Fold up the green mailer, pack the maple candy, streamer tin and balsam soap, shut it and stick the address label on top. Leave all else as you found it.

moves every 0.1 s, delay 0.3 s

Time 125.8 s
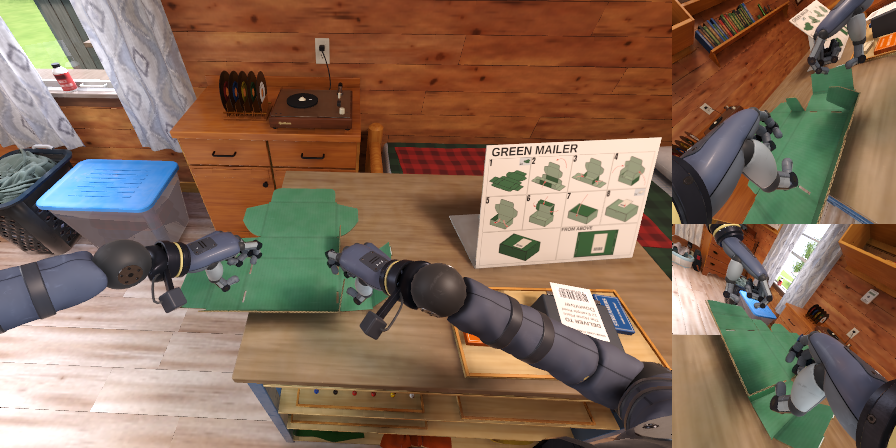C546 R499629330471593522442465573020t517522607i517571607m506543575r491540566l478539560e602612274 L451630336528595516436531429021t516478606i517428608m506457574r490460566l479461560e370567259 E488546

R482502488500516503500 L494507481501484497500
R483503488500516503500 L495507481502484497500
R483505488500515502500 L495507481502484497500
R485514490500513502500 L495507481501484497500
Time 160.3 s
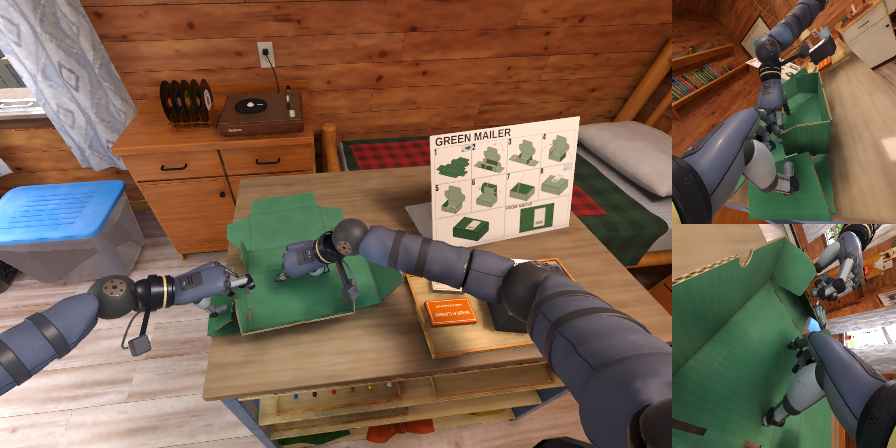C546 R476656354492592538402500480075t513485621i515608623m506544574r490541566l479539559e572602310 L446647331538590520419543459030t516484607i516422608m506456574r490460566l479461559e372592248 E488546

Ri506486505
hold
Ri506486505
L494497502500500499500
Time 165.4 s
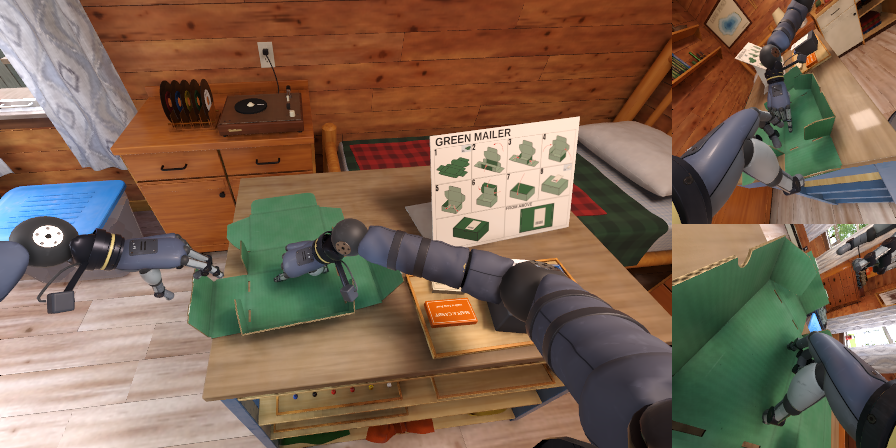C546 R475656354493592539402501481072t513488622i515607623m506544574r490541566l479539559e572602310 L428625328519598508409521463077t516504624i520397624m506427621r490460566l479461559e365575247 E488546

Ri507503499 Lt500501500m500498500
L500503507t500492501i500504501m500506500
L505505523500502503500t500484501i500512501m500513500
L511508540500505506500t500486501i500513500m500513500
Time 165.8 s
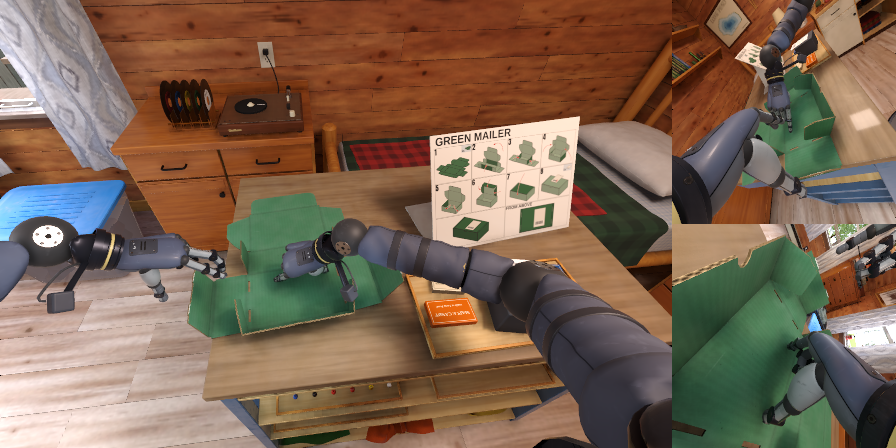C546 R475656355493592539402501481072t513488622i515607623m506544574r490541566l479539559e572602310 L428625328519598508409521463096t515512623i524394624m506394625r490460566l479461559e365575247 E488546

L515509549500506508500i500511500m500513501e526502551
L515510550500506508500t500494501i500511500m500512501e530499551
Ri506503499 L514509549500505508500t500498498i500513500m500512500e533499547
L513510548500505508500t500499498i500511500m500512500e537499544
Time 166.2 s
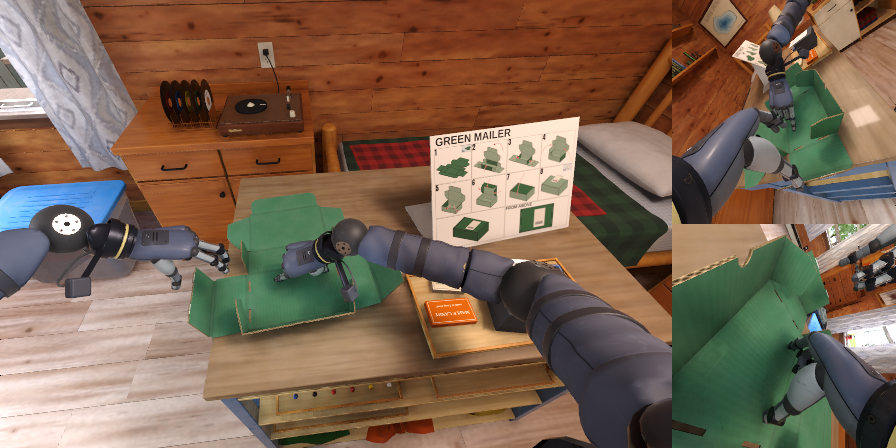C546 R476656355493592539402501481072t513488622i515607623m506544574r490541566l479539559e572602310 L431626336515599508407517466079t515500624i524406626m506406625r490460566l479461559e369577256 E488546

L513513548501505507500t500493499i500512500m500512500e542499544
L511517545501505507500t500489500i500512500m500512500
L506527533t500489500i500505500m500506500
L500535520500501502500t500489500i500505500m500504500
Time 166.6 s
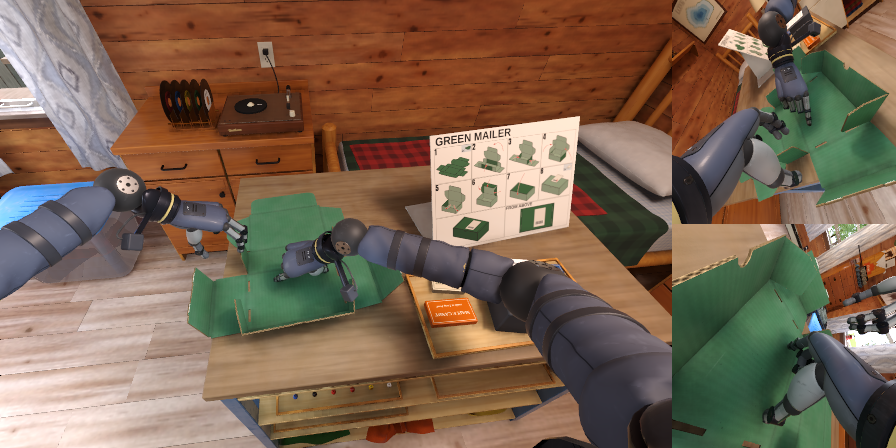C546 R476656354493592539402501481072t513488622i515608623m506544574r490541566l479539559e572602310 L436629353506600507404507473060t515494625i524419625m506419626r490460566l479461559e383576276 E488546

Ri506503499 L497536509t500489500i500502500
Rt506503501 L498529505t501494499i499506499m500505498
L498518503t500498500i500501500m500501500
L499508503t500495499i500502499m500502499
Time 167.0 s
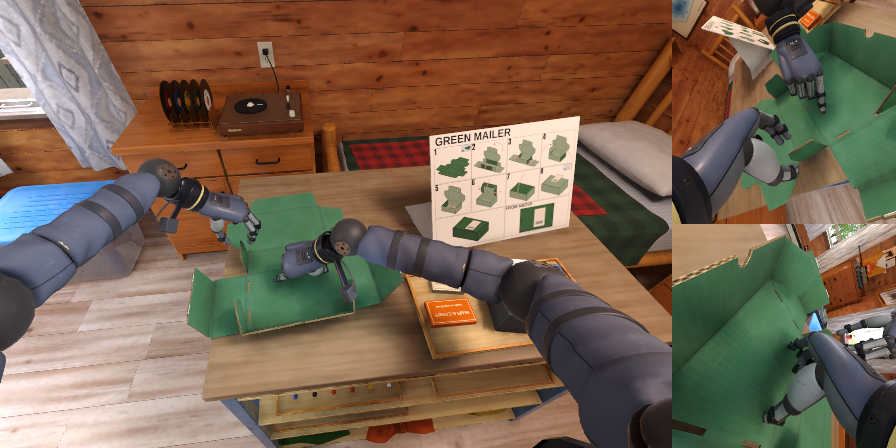C546 R475656354494592539402501481072t513488622i515608623m506544574r490541566l479539559e572602310 L439639368498600507402500479036t515482625i524430626m506431626r490460566l479461559e399579288 E487546

Lt501487497i500505498m500505498r500499498l500499498
Lt500499500i500498500m500498500r500500501l500499500
Lr500500501l500500501
Lt499501502i500500502m500502502
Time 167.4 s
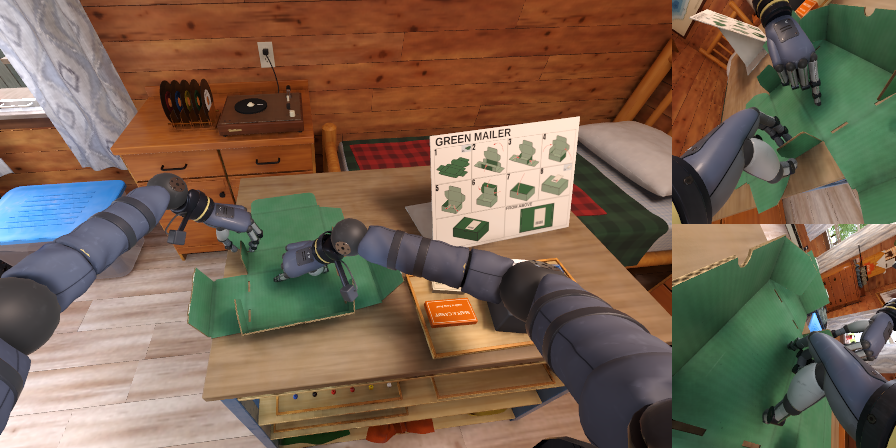C546 R476656354493592539402501481072t513488622i515608623m506544574r490541566l479539559e572602310 L439646369498600508402500479026t515475624i524434625m506434625r490460566l479461559e402582289 E488546

Li500503501m500504501
Lt500495500i500505500m500505500
Lt500494500i500507500m500506500
Lt500495500m500506500
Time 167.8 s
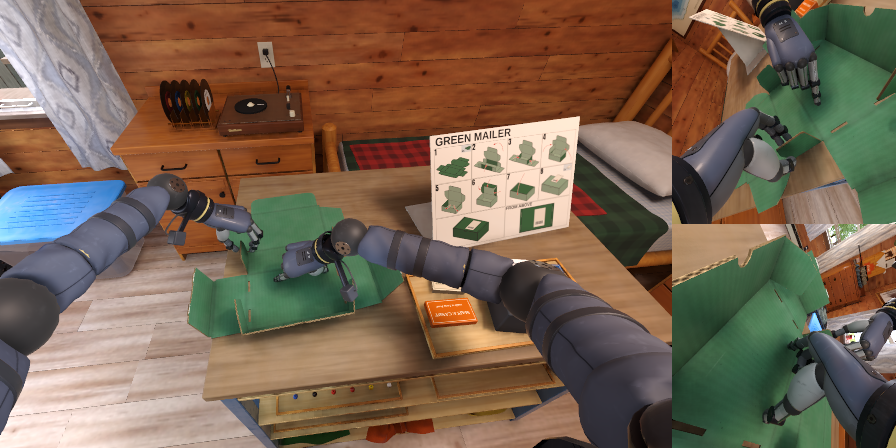C546 R476656354493592539402501481072t513488622i515608623m506544574r490541566l479539559e572602310 L439646369498600508402500479023t515472624i524433625m506434625r490460566l478461560e402582289 E488546

Lt500496500i500506500m500506500
Lt500495500i500507500m500506500
Ri506504499 Lt500495500i500507500m500506500
Ri506504498 Lt500495500
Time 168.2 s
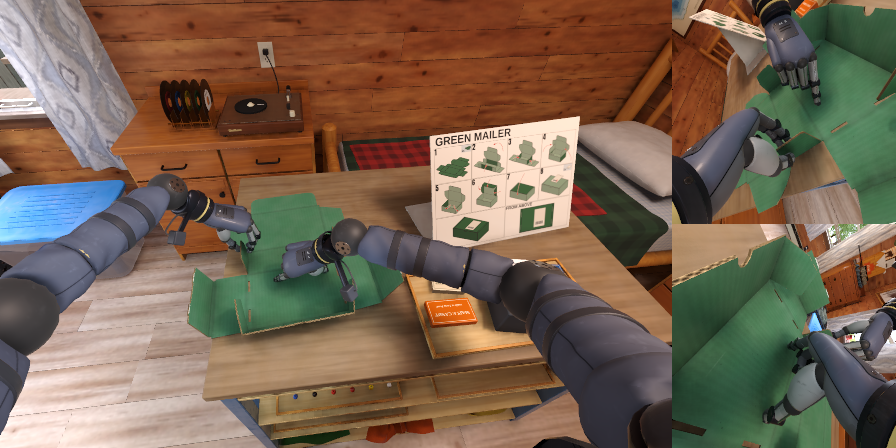C546 R476656354493592539402501481072t513488622i515608623m506544574r490541566l479539559e572602310 L439646369498600508402500479009t515465625i524441626m506442626r490460566l478461560e402582289 E488546

Lt500496498i499504498m500502498
Ri506503499 Lt501487495i498506497m499505496r500500498l501500498
Ri506503499 Lt502480492i498509496m499508495r500500497l501500497
Lt502480492i498510496m499509495r500500497
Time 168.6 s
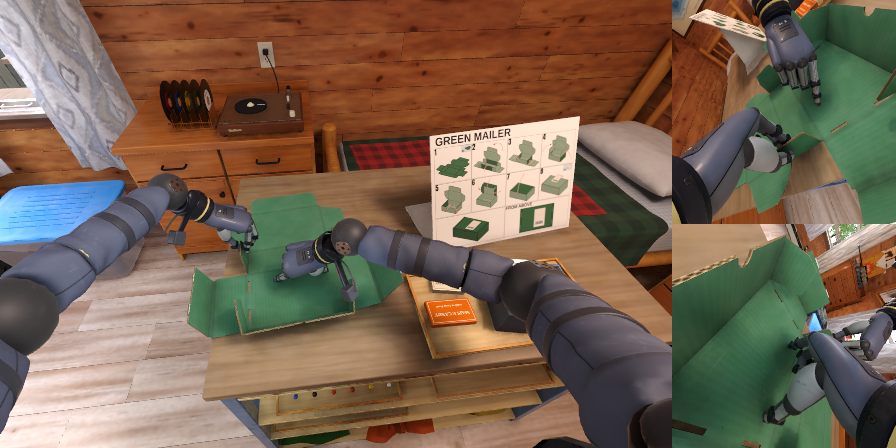C546 R476656355493592539402501481072t513489622i515609623m506544574r490541566l479539559e572602310 L439646369498600508402500479000t515462625i524447626m506447627r490460566l478461560e402582289 E488546

Ri506502499 Lt502480492r500500497l501500497
Lm499510495r500500497
Lr500500497l501500498
Lr500500497l500500498
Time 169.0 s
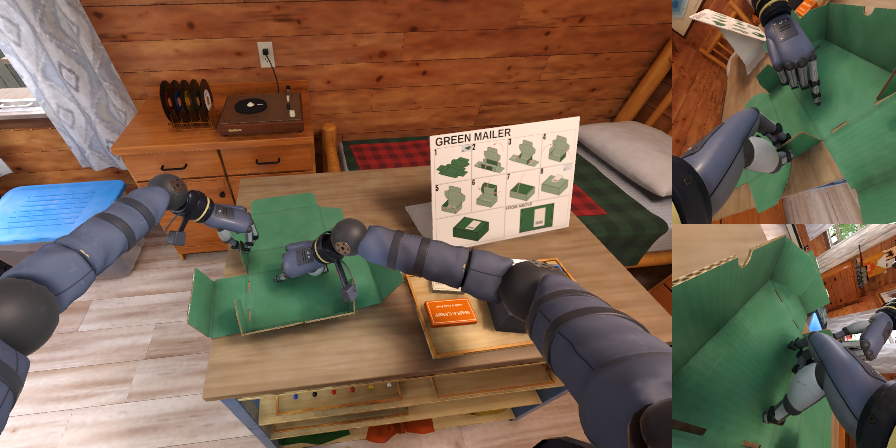C546 R476656354494592539402501481072t513488622i515608623m506544574r490541566l479539559e572602310 L439646368498600508402500479000t515461624i524448626m506447625r490460564l479461557e402582289 E488546

hold
L499500501r500499497l500500498
L500495496
L502492490
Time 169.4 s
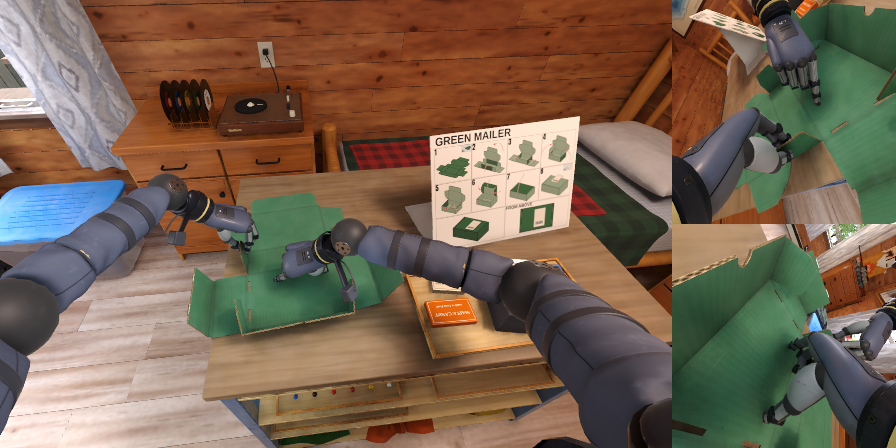C546 R476656354494592539402501481072t513488622i515608623m506544574r490541566l479539559e572602310 L439646368498600508402500479000t515461624i525448626m505448625r490460560l479461554e402582289 E488546

L503491485t503480492i496510496m500509496r500499499l500499499e478494488
L503493483e478494486
L504495481e480496487
L504498480r499499499l500499499
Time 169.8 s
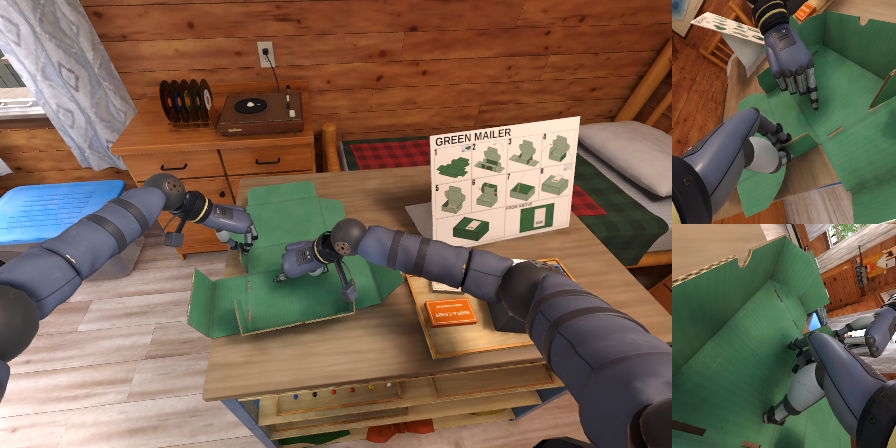C546 R476656354494592538402501481073t513488622i515608623m506544574r490541566l479539559e572602310 L440643365498600508402500479000t514461624i524448626m505448625r490459557l479461552e398582286 E488546

L504502480
L504505481
L504508481
L503512481
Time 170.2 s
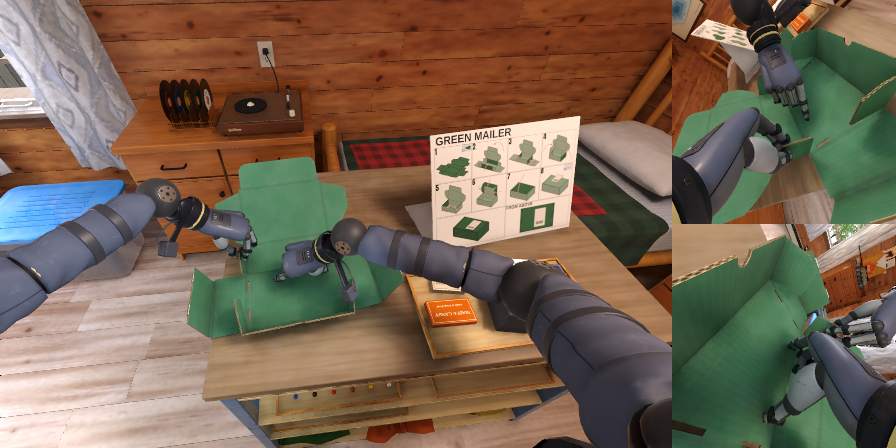C546 R476656354493592538402501481073t513488622i515608623m506544574r490541566l479539559e572602310 L442640357498600509402500479000t513461624i522448626m505448625r490458556l478459551e390580280 E488546

L503515482
L503515485t506480492r500499499l500499500
L501512492
hold
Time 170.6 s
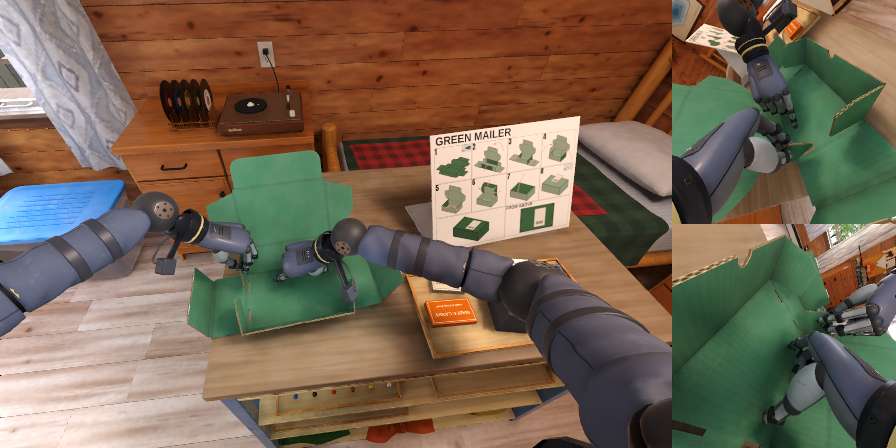C546 R476656354493592539402501481073t513488622i515608623m506544574r490541566l479539559e572602310 L444642349498600509402500479000t512461624i522448626m505448625r490458556l478459551e384581275 E488546

hold
hold
L498509502t507476490i498512495m500510495
L498513502t508470485i497516493m499514492
L498516502t508469484i497516492m499514492
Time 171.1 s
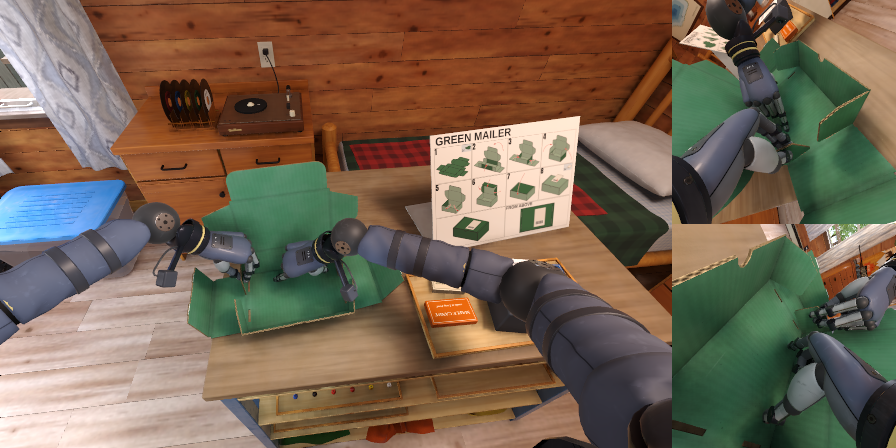C546 R476656354493592539402501481073t513488622i515608623m506544574r490541566l479539559e572602310 L444644346498600509402500479000t513461624i522448626m505448625r490457556l478458551e383582273 E488546

L498518503
Ri507502499 L497516504t505469484
Lt503469485i494515493
hold
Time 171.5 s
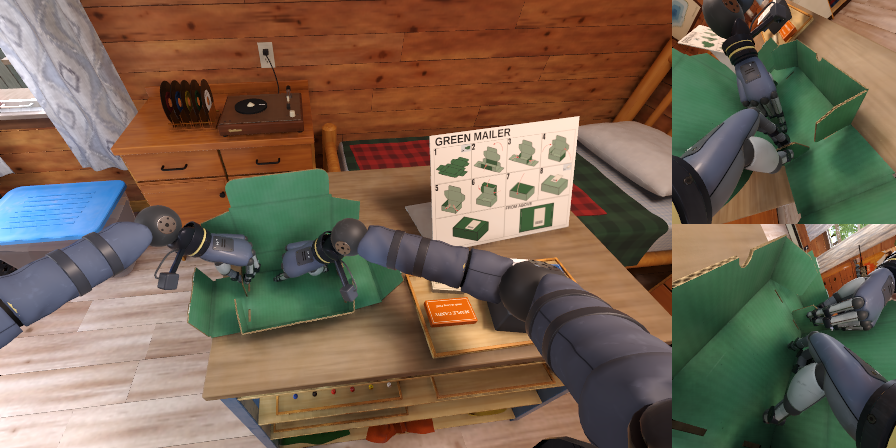C546 R475656355494592539402501481072t512488622i515608623m506544574r490541566l479539559e572602311 L445646346498600509402500479000t516460624i524448626m508448624r490457556l478458551e383583274 E488546

hold
hold
hold
R503499501499499498500
R505478499500499499500i507502500
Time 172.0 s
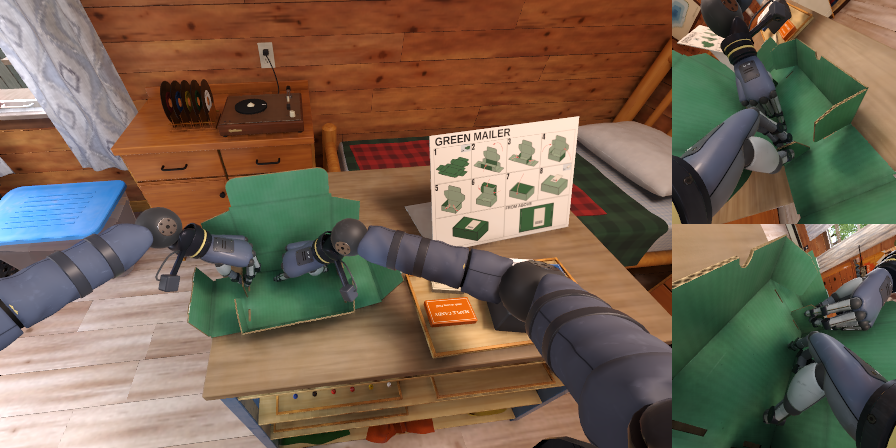C546 R475656355494592539402501481072t512488622i515608623m506544574r490541566l479539559e572602311 L445646346498600510402501479000t517460624i526449625m507449624r490457556l478458551e383583273 E488546

R505459495t503500501
R509451488t498498501i497500500
R511455483498503500500t497497500i495497500
R512464484497508501500i495497501
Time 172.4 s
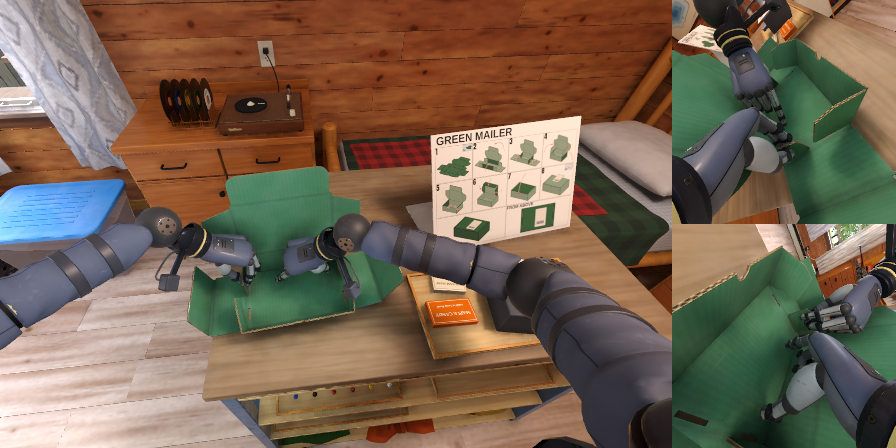C546 R477650353494592539402502480070t518491623i521608623m506544574r490541566l479539559e575600309 L445646345499600509402501479000t517460624i526449625m507449624r490457555l478458551e383583272 E488546

R511475488497513503500
R511486492497516505500
R509493495497517506500
R508496496497517505500
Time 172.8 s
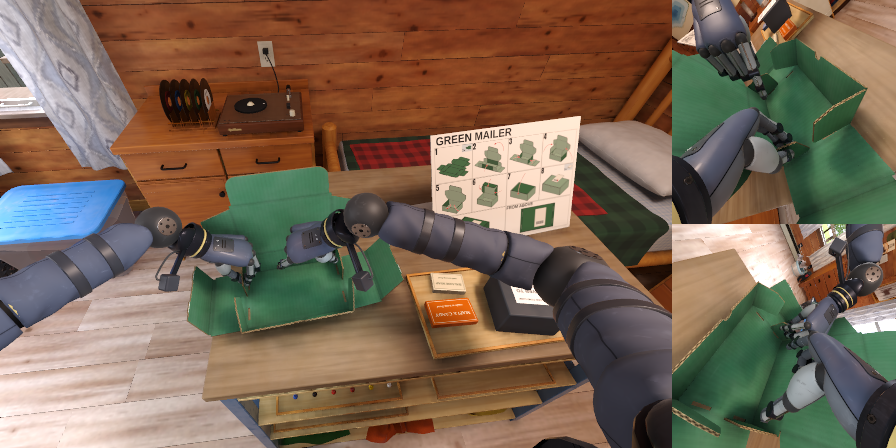C546 R482632346495592538401500488072t516488623i516607623m506544574r490541566l479539559e582594310 L445646345499600510402501479000t516461624i526449625m507449624r490457555l478458551e383583272 E488546

R508497497498517505500
R508498497498518505500e507507490
R508499497498518505500
R507499498498518505500
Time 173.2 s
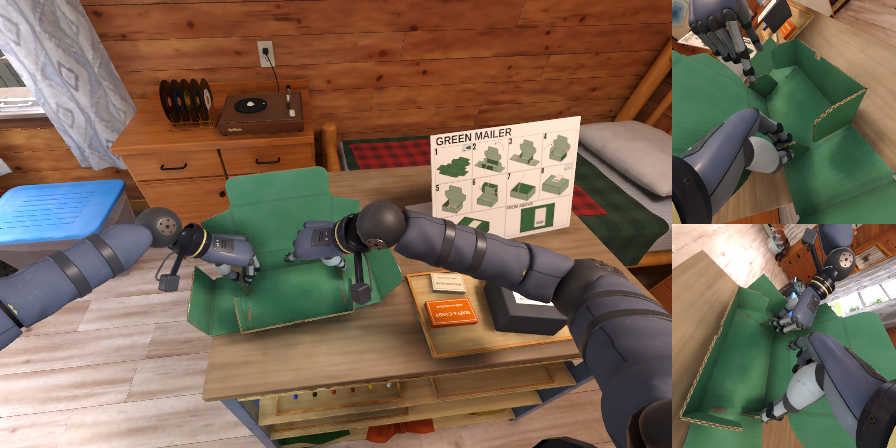C546 R486628342497594535401492513072t516488623i516606624m506544574r490541566l479539559e587596306 L445646345499600510402501479000t516461624i526449625m507449624r490457555l478458551e383583272 E487546

R507499498498517505500
R507499497498517505500
R507499498498517505500
R507499498498518505500
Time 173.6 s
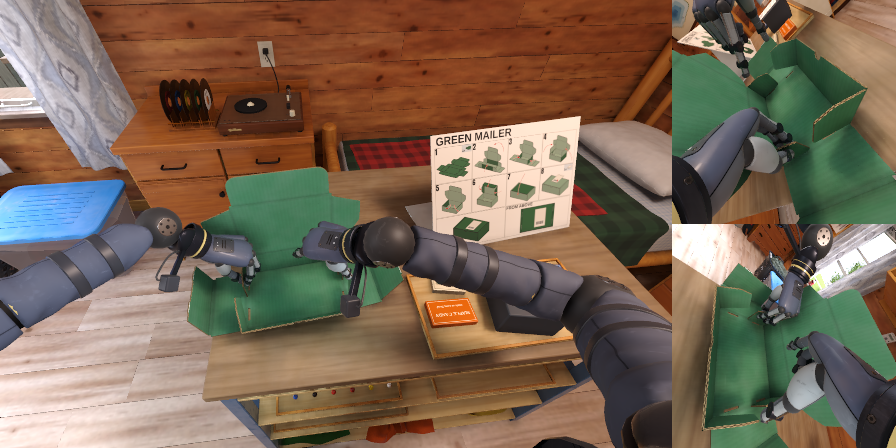C546 R490627340499594533409485538072t516488623i516606624m506544574r490541566l479539559e590600302 L445647345499600510402501479000t516461624i526449625m507449624r490457555l478458551e383583272 E488546

R507499498498518505500
R507500497498517505500
R507499498498517505500
R507499498498518504500
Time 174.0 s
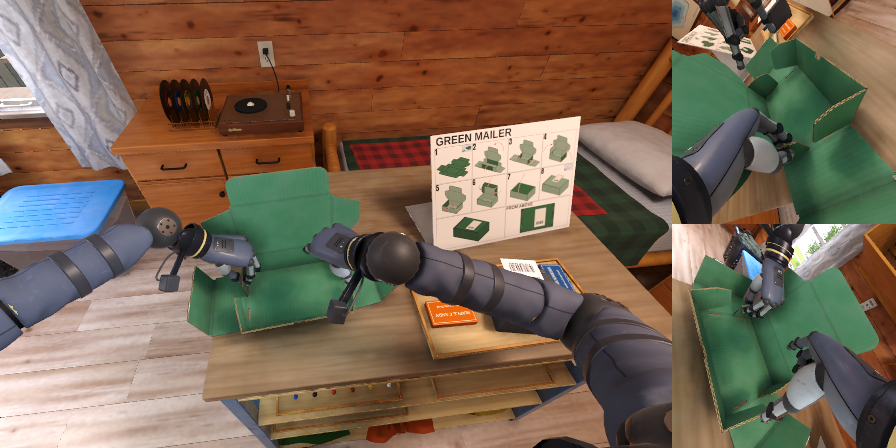C546 R494626338499595531423480561072t516488623i516606624m506544574r490541566l479539559e590605297 L445647345499600510402501479000t516461624i526449625m507449624r490457555l478458551e383583272 E488546

R507499498498518504500
R507499498498517505500
R507499497498517505500
R508499497498517505500
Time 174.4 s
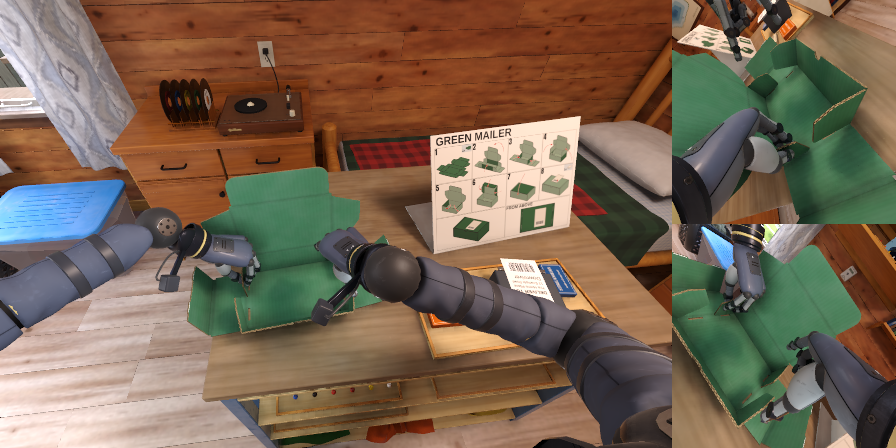C546 R497625336500596529443476579072t516488623i516606624m506544574r490541566l479539559e587611294 L445647345499600510402501479000t516461624i526449625m507449624r490457555l478458551e383583272 E487546

R507499498498518505500e490509496
R507499498498518504500
R507499498498517504500
R507499498498516504500
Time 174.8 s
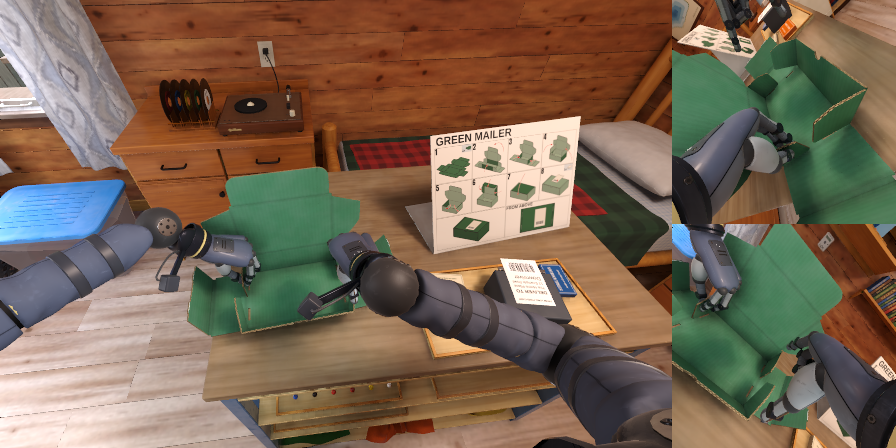C546 R501624334498596526467475591072t516488623i516606624m506544574r490541566l479539559e584616290 L445647345499600510402501479000t516461624i526449625m507449624r490457555l478458551e383583272 E488546

R504500500499510503500
R501501502
hold
hold
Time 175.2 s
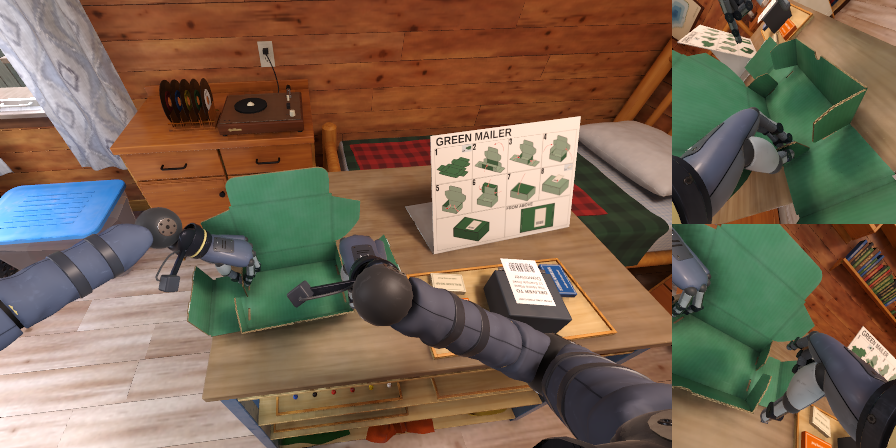C546 R504623332498597524491476597072t516488623i516606624m506544574r490541566l479539559e579619288 L445647345499600510402501479000t516461624i526449625m507449624r490457555l478458551e383583272 E488546

hold
hold
R499502504
R498503505
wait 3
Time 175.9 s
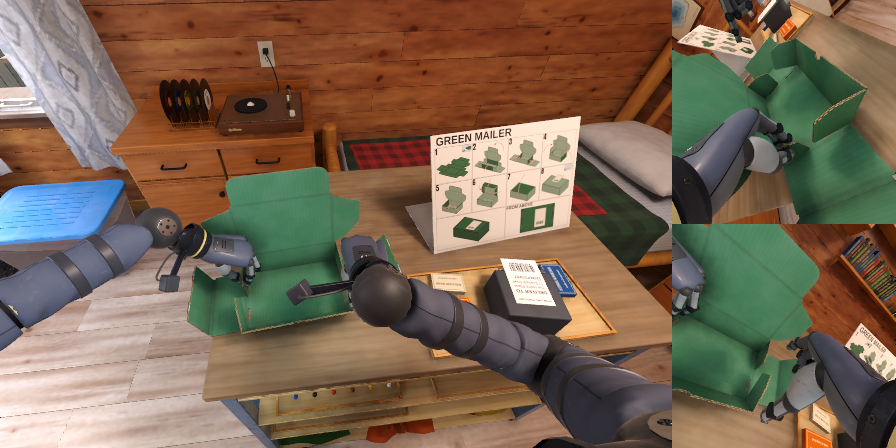C546 R504623333498597524492475597072t516488623i516606624m506544574r490541566l479539559e578620288 L445647345499600510402501479000t516461624i526449625m507449624r490457555l478458551e383583272 E488546

Rm500500501
Ri501500500m499500510r500499504l500500501
Ri503500500m498508529r499499521l501497511
Ri505500500m498535545r497523549l500507536
Rm498554538r497552551l494538547
Rm500547519r498565530l492561531
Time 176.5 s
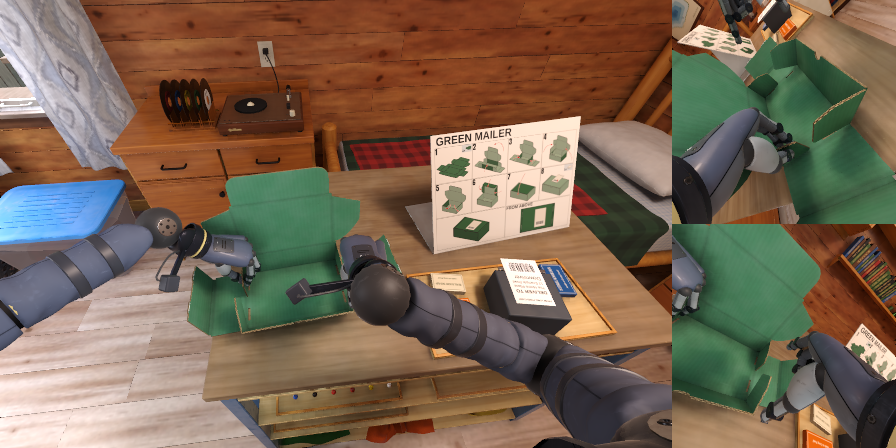C546 R504623333498597524492475597072t516488623i516606624m506543577r490540567l479539560e578620288 L445647345499600510402501479000t516461624i526449625m507449624r490457555l478458551e383583272 E488546

Rm501528504r500539507l494550508
Rm500514500r501517498l499526495
Rr500507498l500512494
hold
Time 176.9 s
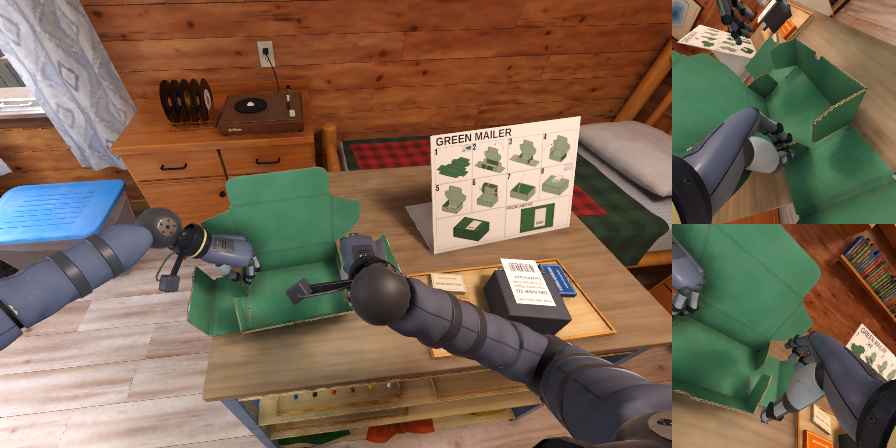C546 R504623333498597524492475597096t516488623i521606624m504593626r487587624l474574610e578620288 L445647345499600510402501479000t516461624i526449625m507449624r490457555l478458551e383583272 E488546

hold
hold
Rl500501500
hold
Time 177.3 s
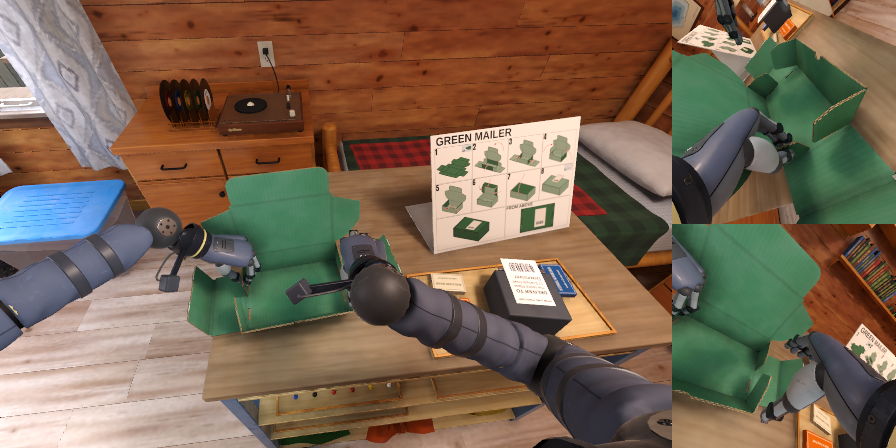C546 R504623333498597524492475597096t515488623i521606624m504606626r487606622l472602603e578620288 L445647345499600510402501479000t516461624i526449625m507449624r490457555l478458551e383583272 E488546

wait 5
R500521497502501500500
R500541494505501500500
R498545505508500500500e516505479
R495535522509500501500e509500492
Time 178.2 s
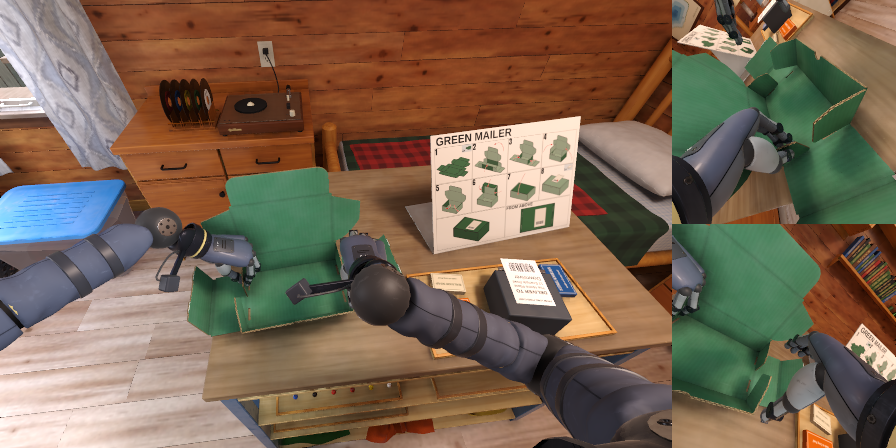C546 R504624333498597525492475596096t515488623i521606624m504607626r487607622l472604602e578620288 L445647345499600510402501479000t516461624i526449625m507449624r490457555l478458551e383583272 E487546

R492519533504500501500e498498506
R492505534497500500500e491496515
R495500524493500499500
R498504512492500499500t500502501
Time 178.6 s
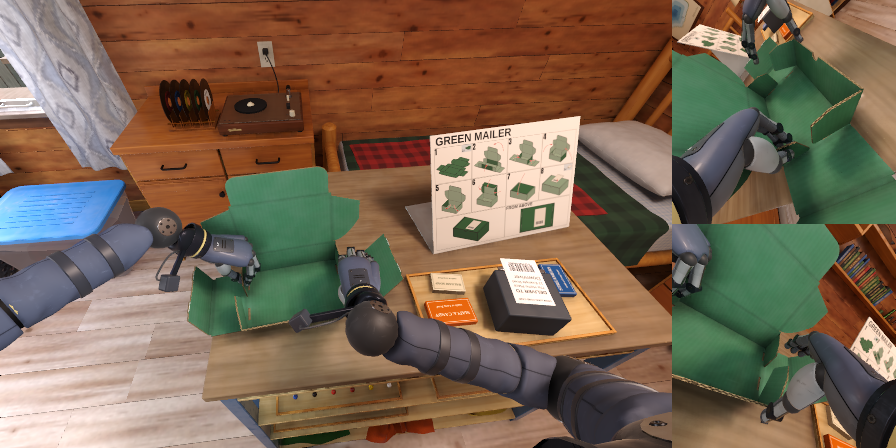C546 R503640337498594535493465593096t515487623i521606624m504607626r487607622l472604602e583622281 L445647345498600510402501479000t516460624i526449625m507449624r490457555l478458551e383583272 E487546

R499506505491500500500
R499506504491500500500
R499506505491500499500
R499506505491500499500t500502501
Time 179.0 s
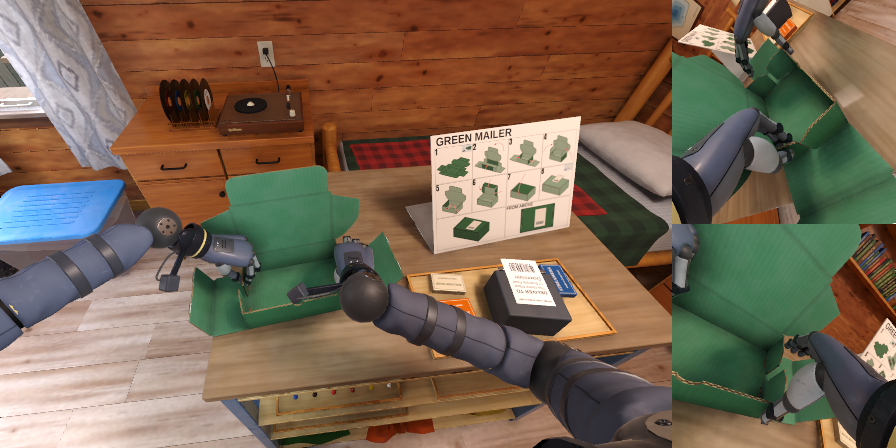C546 R501641344499597526493474596096t515486623i521606624m504607626r487607622l472604602e580620286 L445647345499600510402501479000t516460624i526449625m507449624r490457555l478458551e383583272 E488546

R499506506491500499500i500499501
R500507505491500499500
R500509504493501499500t501502500
R501510504495501499500i501497501
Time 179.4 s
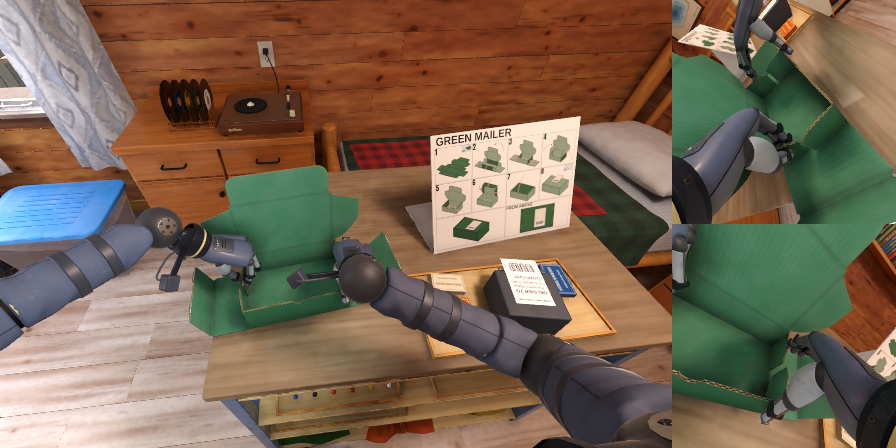C546 R501642345499599514493486599096t515487623i521607623m504607626r487607622l472604602e577620288 L445647346499600510402501479000t516460624i526449625m507449624r490457555l478458551e383583272 E488546

R501510503
Ri501496501
Rt500499500
Rt500500499i501495502
